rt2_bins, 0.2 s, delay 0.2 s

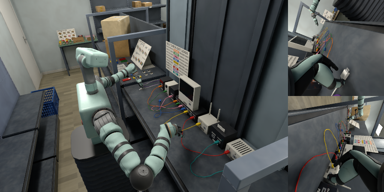R 436 -268 115, 68 -17 -72, 24 97 0, 14, tips 13 21 104, 13 59 105, 6 37 62. L 460 528 34, 27 3 -96, -11 99 0, 17, tips 12 -18 104, 13 -60 105, 5 -36 62. Base. Camera -6 -924 882, 27 80 -53, 93 -36 -7

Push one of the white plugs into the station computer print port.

0 128 128 128 128 128 128 210 128 128 128 128 128 128 128 128 128 128 128 124 128 128 128 200 128 128 128 128 128 128 128 128 128 128 128 128
